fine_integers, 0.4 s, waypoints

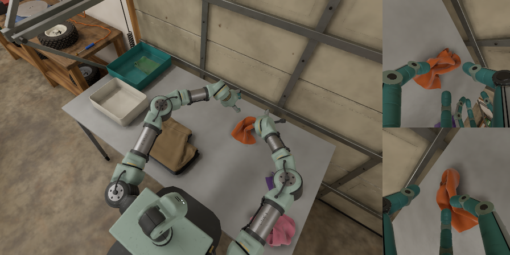R 778 -43 1000, 66 15 -73, -71 -17 -68, 41, tips 0 -54 147, 13 7 146, -13 7 147. L 767 130 1050, 57 -19 -80, 81 -5 58, 59, tips 0 38 147, 32 -18 147, -33 -19 147. Base. Camera 3 -133 1959, 45 33 -83, 59 -81 0
77839,-4311,100007,-19492,15485,-6083,4053,0,-5418,14655,1346,738,14630,-1334,743,14664,76716,12990,105024,19050,17000,4181,5886,0,3757,14656,3229,-1847,14665,-3258,-1863,14662,0,0,0

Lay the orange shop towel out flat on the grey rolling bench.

76421,-7494,95394,-21197,12069,-4802,4062,0,-5446,14619,1435,842,14676,-1430,841,14663,71580,15652,105857,18787,17984,1678,5882,0,3740,14653,3215,-1890,14641,-3273,-1873,14656,-1,-20,-1
